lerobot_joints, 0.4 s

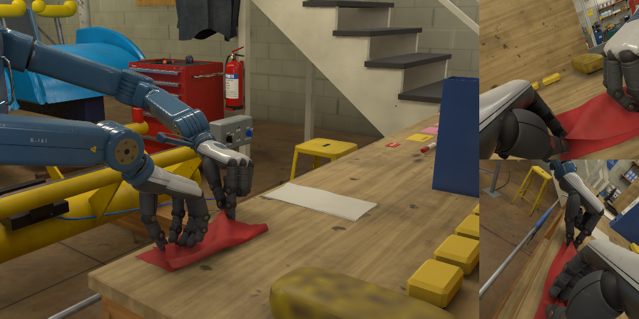R joints 66 78 -83 114 83 -37 -7, 638 -381 881, 3 3 -100, 75 66 4, 15, tips 22 45 175, 30 78 178, 6 85 178, -19 88 174, -41 92 157. L joints 69 15 -87 83 49 -26 41, 775 -254 889, 6 -45 -89, -67 64 -37, 0, tips 18 -58 178, 24 -75 179, 9 -64 89, -15 -61 79, -31 -60 72. Torso joints 381. Camera 681 -1382 1345, 10 96 -28, 99 -11 -1
{"right_j1.pos": 65.9, "right_j2.pos": 78.5, "right_j3.pos": -83.0, "right_j4.pos": 114.0, "right_j5.pos": 83.3, "right_j6.pos": -37.3, "right_j7.pos": -7.3, "right_grip.pos": 11, "right_thumb_x.pos": 21.7, "right_thumb_y.pos": 45.1, "right_thumb_z.pos": 174.8, "right_index_x.pos": 29.9, "right_index_y.pos": 77.7, "right_index_z.pos": 177.8, "right_middle_x.pos": 5.6, "right_middle_y.pos": 85.2, "right_middle_z.pos": 178.0, "right_ring_x.pos": -18.7, "right_ring_y.pos": 88.2, "right_ring_z.pos": 174.2, "right_little_x.pos": -41.5, "right_little_y.pos": 91.8, "right_little_z.pos": 156.9, "left_j1.pos": 68.7, "left_j2.pos": 14.7, "left_j3.pos": -87.5, "left_j4.pos": 82.9, "left_j5.pos": 49.4, "left_j6.pos": -25.7, "left_j7.pos": 40.9, "left_grip.pos": 0, "left_thumb_x.pos": 17.6, "left_thumb_y.pos": -57.9, "left_thumb_z.pos": 178.0, "left_index_x.pos": 23.9, "left_index_y.pos": -75.3, "left_index_z.pos": 179.1, "left_middle_x.pos": 9.2, "left_middle_y.pos": -63.7, "left_middle_z.pos": 89.0, "left_ring_x.pos": -14.6, "left_ring_y.pos": -60.9, "left_ring_z.pos": 79.2, "left_little_x.pos": -31.4, "left_little_y.pos": -59.6, "left_little_z.pos": 72.0, "t1.pos": 380.5}

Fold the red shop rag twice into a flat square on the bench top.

{"right_j1.pos": 65.4, "right_j2.pos": 79.1, "right_j3.pos": -83.2, "right_j4.pos": 114.2, "right_j5.pos": 83.5, "right_j6.pos": -36.8, "right_j7.pos": -7.9, "right_grip.pos": 50, "right_thumb_x.pos": 21.3, "right_thumb_y.pos": 19.8, "right_thumb_z.pos": 176.4, "right_index_x.pos": 28.8, "right_index_y.pos": 113.4, "right_index_z.pos": 176.2, "right_middle_x.pos": 5.6, "right_middle_y.pos": 106.4, "right_middle_z.pos": 177.2, "right_ring_x.pos": -17.4, "right_ring_y.pos": 105.5, "right_ring_z.pos": 172.3, "right_little_x.pos": -39.5, "right_little_y.pos": 108.8, "right_little_z.pos": 155.0, "left_j1.pos": 68.8, "left_j2.pos": 14.6, "left_j3.pos": -87.5, "left_j4.pos": 82.8, "left_j5.pos": 49.5, "left_j6.pos": -25.7, "left_j7.pos": 40.9, "left_grip.pos": 0, "left_thumb_x.pos": 23.5, "left_thumb_y.pos": -82.6, "left_thumb_z.pos": 169.4, "left_index_x.pos": 26.6, "left_index_y.pos": -53.7, "left_index_z.pos": 170.7, "left_middle_x.pos": 9.2, "left_middle_y.pos": -63.6, "left_middle_z.pos": 89.5, "left_ring_x.pos": -14.8, "left_ring_y.pos": -60.6, "left_ring_z.pos": 79.5, "left_little_x.pos": -30.7, "left_little_y.pos": -59.3, "left_little_z.pos": 72.8, "t1.pos": 380.1}
